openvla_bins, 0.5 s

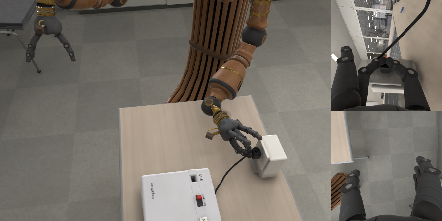R -414 -196 1032, -8 88 47, -99 0 -16, 126, tips 0 -75 145, 23 74 147, 0 74 147, -23 74 147. L 283 146 985, 45 70 -55, -1 63 78, 0, tips 0 6 144, 23 -86 142, 0 -6 146, -23 -84 142. Camera 1678, 0 -62 -78

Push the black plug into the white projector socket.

128 129 127 128 128 128 255 128 128 128 128 128 128 128 128 128 128 128 128 119 129 127 128 128 128 0 128 128 128 128 128 128 128 128 128 128 131 129
